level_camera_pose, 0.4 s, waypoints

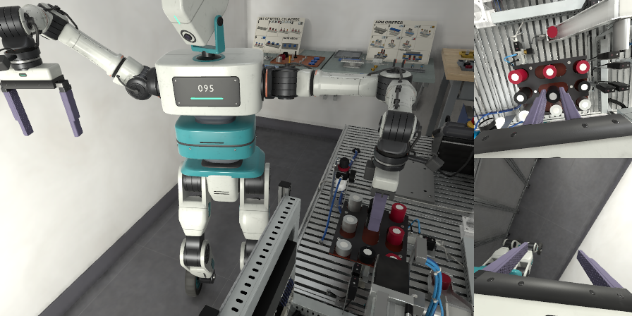R -488 353 742, 0 100 0, -99 0 12, 128. L 319 565 602, 0 100 0, -43 0 -90, 33. Base. Camera 716, -2 52 85, 100 4 0
R378588436500600500401500512128 L580641401500600500457500410033 B500500500

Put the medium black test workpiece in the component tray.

L580647401499600500457500410024
